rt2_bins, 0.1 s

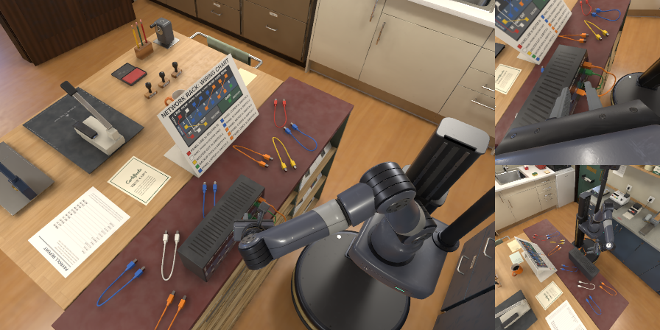R 329 -407 1066, -61 -43 -67, -57 82 0, 30. Base. Camera 727 -162 2005, -48 -32 -82, -56 83 0

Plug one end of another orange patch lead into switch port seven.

0 129 128 128 128 128 128 186 147 126 128
